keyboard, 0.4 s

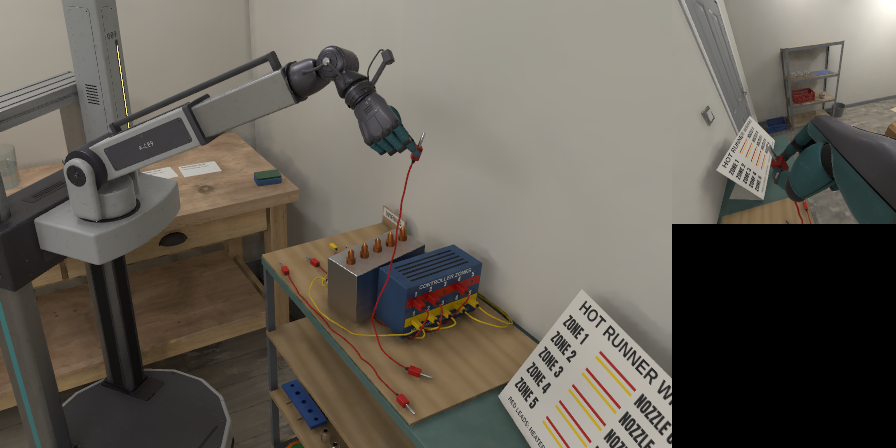R 159 499 1212, 69 72 0, 0 0 -100, 0, tips 15 39 121, 16 63 122, 7 33 70, -8 29 64, -17 31 57. Base. Camera 1884, 1 48 88, 100 -1 0

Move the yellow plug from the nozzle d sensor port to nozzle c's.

> a27 f38 w28 e2 j4
